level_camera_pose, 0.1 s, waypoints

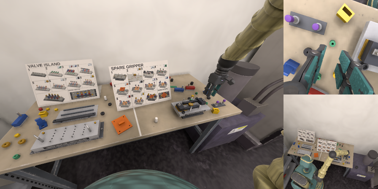R 479 409 528, 0 100 0, -97 0 -25, 30. Base. Camera 502, 0 63 78, 100 0 0
R620602382500600500403500475030 B500500500

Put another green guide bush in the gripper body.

R620608382500600500403500475030
